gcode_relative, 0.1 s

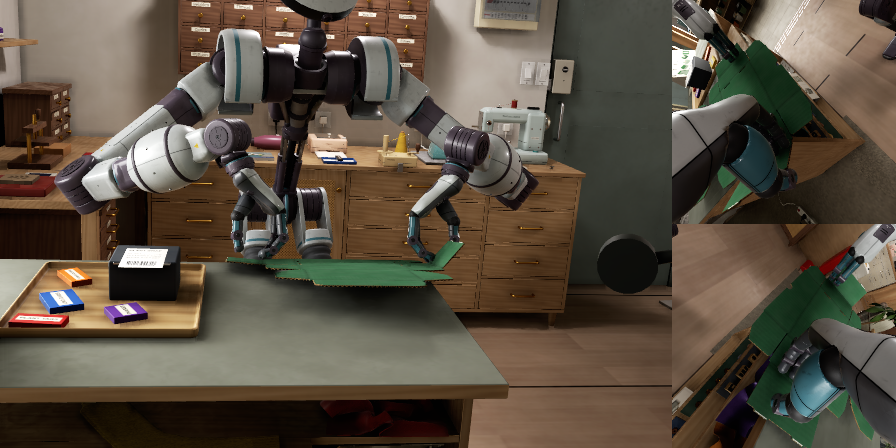R 553 -221 887, 34 -29 -90, 14 96 -25, 35, tips 22 31 153, 30 86 154, 6 87 154. L 614 203 887, 41 17 -90, 13 96 25, 35, tips 22 -32 153, 29 -88 154, 6 -86 154. Base. Camera 2173 -510 1361, -93 27 -24, 27 96 6

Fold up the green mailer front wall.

T1 G91 G1 X0.0 Y0.0 Z0.0 A-0.5 B-0.1 C0.1 S41.0
T2 G91 G1 X0.0 Y0.0 Z0.0 A0.3 B-0.2 C-0.1 S19.8
T2 M100 (thumb) 0.3 2.5 0.4
